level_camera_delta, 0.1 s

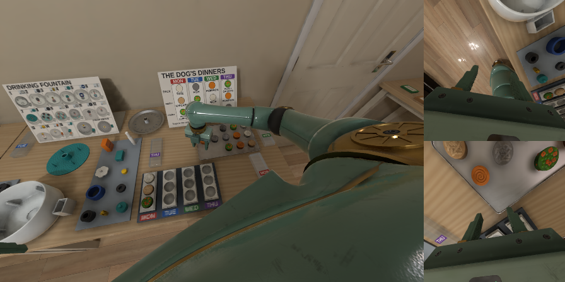R -55 557 386, 0 100 -1, 96 0 -29, 53. L -535 476 -40, 0 100 0, 55 0 83, 69. Base. Camera 637, 0 80 60, 100 0 0

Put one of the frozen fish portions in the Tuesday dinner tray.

R534503541501509499500 L500500500
